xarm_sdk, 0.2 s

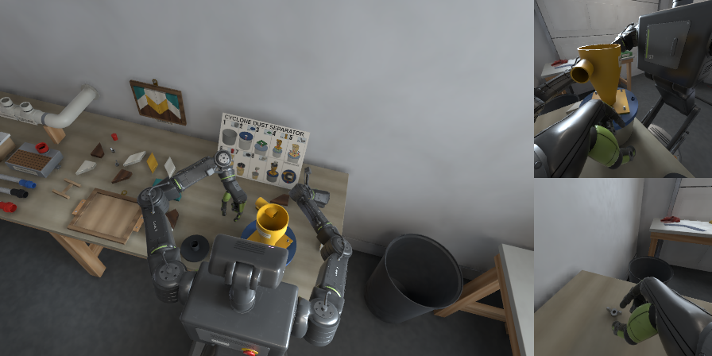R 692 -190 59, 57 2 -82, 2 -100 -1, 14, tips 15 26 124, 15 67 125, 6 44 74, -10 40 66, -22 39 59. L 382 150 212, -56 9 -82, 29 95 -9, 22, tips 15 -21 124, 15 -73 125, 6 -43 74, -10 -40 66, -21 -40 59. Base. Camera -229 -60 1314, 60 8 -80, 23 -97 7
right.set_servo_cartesian([692.5, -189.6, 59.5, -179.5, -35.1, 1.0])
right.set_gripper_position(123)
right.move_thumb(14.9, 26.2, 124.4)
right.move_index(15.1, 66.6, 125.3)
right.move_middle(6.2, 43.6, 74.5)
right.move_ring(-9.9, 40.0, 65.7)
right.move_little(-21.6, 39.0, 59.3)
left.set_servo_cartesian([381.9, 149.8, 212.1, -173.7, -34.4, 159.8])
left.set_gripper_position(195)
left.move_thumb(15.1, -21.0, 124.5)
left.move_index(15.2, -72.6, 124.8)
left.move_middle(6.4, -43.4, 74.0)
left.move_ring(-9.7, -40.0, 65.9)
left.move_little(-21.2, -39.6, 59.2)
base.move(0.0, 0.0, 0.0)

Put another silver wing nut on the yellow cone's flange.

right.set_servo_cartesian([695.3, -197.3, 51.3, -179.5, -35.1, 1.0])
right.set_gripper_position(126)
right.move_thumb(14.7, 25.8, 124.5)
right.move_index(14.7, 67.2, 125.2)
right.move_middle(6.1, 43.5, 74.2)
right.move_little(-21.4, 39.0, 59.4)
left.set_servo_cartesian([381.9, 149.7, 212.1, -173.7, -34.4, 159.8])
left.move_thumb(15.1, -21.1, 124.5)
left.move_index(15.2, -72.5, 124.8)
left.move_middle(6.3, -43.7, 73.6)
left.move_ring(-9.8, -39.9, 65.8)
left.move_little(-21.8, -39.7, 59.2)
base.move(0.1, 0.1, 0.0)
